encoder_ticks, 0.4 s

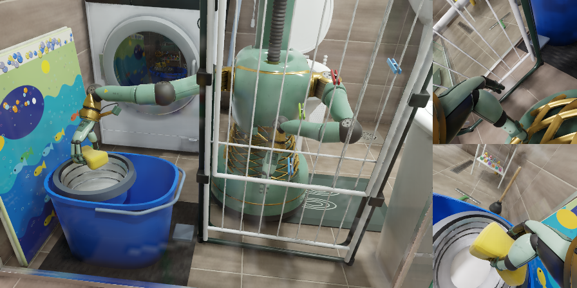R joints 91 32 -85 66 -56 84 110, 350 -546 331, 6 20 -98, 88 -47 -4, 32, tips 12 15 105, 18 59 106, 4 59 105. L joints 78 14 68 134 46 86 -55, 222 0 230, -35 -6 -93, -94 8 35, 81, tips 13 10 103, 18 -89 104, 3 -89 105. Torso joints 89. Camera 1219 -108 895, -88 -5 -48, -9 99 5
3084,2416,1079,2803,1413,3000,3298,32,12,15,105,18,59,106,4,59,105,2930,2203,2821,3572,2571,3027,1417,81,13,10,103,18,-89,104,3,-89,105,89

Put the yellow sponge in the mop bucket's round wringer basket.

3038,2407,1133,2799,1438,2955,3283,16,12,18,105,18,57,105,4,57,105,2930,2203,2821,3571,2572,3027,1417,81,13,10,103,18,-89,104,3,-89,105,89
